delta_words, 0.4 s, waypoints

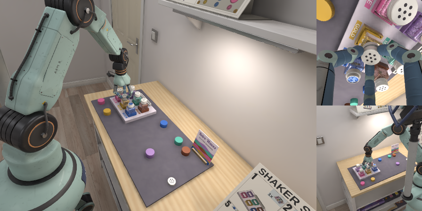R -145 570 835, 8 99 6, 83 -10 55, 28, tips 0 -19 146, 20 12 146, -20 13 146. Base. Camera 685, 6 60 80, 99 -10 0

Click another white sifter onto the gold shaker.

R left 1 down 9 away 1 tipnear 3 tipleft 4 close 15t500513493i479490489m521491490 B500500500
